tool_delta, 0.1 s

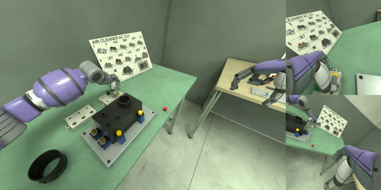R 349 215 252, 0 100 0, -44 0 90, 75, tips 15 2 124, 24 92 125, 6 91 125, -10 40 66. L -145 383 470, 20 98 1, -6 3 -100, 16, tips 17 -26 106, 17 -69 108, 7 -44 74, -10 -40 66. Base. Head 0 41. Camera 1267, 0 66 75, 100 0 0

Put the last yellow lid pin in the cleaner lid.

R500500500500500500501t500500500i500500500m500500500r500500500 L499502506500500500499t500500500i500501501m500500500r500500500 B500500500
